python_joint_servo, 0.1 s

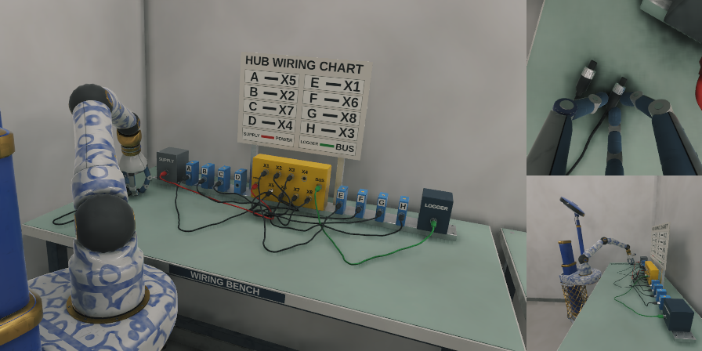R joints -60 52 -27 68 23 51 115, 523 445 14, 21 12 -97, 14 -99 -9, 16, tips 0 -18 147, 15 9 147, -10 7 144. Torso joints 472. Base. Camera -432 -661 545, 81 51 -31, 55 -83 6
arm.servo_j([-1.042, 0.912, -0.472, 1.183, 0.399, 0.893, 2.002])
arm.gripper.move(0.016)
arm.move_thumb(0.000, -0.018, 0.147)
arm.move_index(0.015, 0.009, 0.147)
arm.move_middle(-0.010, 0.007, 0.144)
torso.move(0.472)
base.move(0.000, 0.000, 0.000)

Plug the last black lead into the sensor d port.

arm.servo_j([-1.035, 0.916, -0.464, 1.187, 0.407, 0.879, 1.996])
arm.gripper.move(0.000)
arm.move_thumb(0.000, -0.002, 0.139)
arm.move_index(-0.004, -0.003, 0.136)
arm.move_middle(0.000, 0.000, 0.138)
